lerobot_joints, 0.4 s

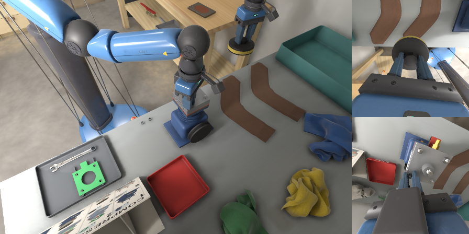R joints -13 42 64 0 -106 -168, 653 -82 1080, 0 0 -100, -2 100 0, 12. L joints 8 49 56 0 -105 135, 689 298 1107, 0 0 -100, -60 -80 0, 36. Torso joints 829. Base. Camera 827 -452 1589, -29 49 -82, 86 51 0
{"right_j1.pos": -13.2, "right_j2.pos": 42.4, "right_j3.pos": 64.0, "right_j4.pos": 0.0, "right_j5.pos": -106.2, "right_j6.pos": -168.0, "right_grip.pos": 13, "left_j1.pos": 7.8, "left_j2.pos": 48.9, "left_j3.pos": 56.4, "left_j4.pos": 0.2, "left_j5.pos": -105.3, "left_j6.pos": 135.1, "left_grip.pos": 38, "t1.pos": 828.9, "forward.pos": 0.0, "left.pos": 0.0, "turn_left.pos": 0.0}

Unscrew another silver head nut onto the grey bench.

{"right_j1.pos": -13.2, "right_j2.pos": 42.4, "right_j3.pos": 64.0, "right_j4.pos": 0.1, "right_j5.pos": -106.3, "right_j6.pos": -167.9, "right_grip.pos": 29, "left_j1.pos": 7.8, "left_j2.pos": 49.0, "left_j3.pos": 56.4, "left_j4.pos": 0.2, "left_j5.pos": -105.3, "left_j6.pos": 135.1, "left_grip.pos": 0, "t1.pos": 829.0, "forward.pos": -0.1, "left.pos": 0.0, "turn_left.pos": 0.0}
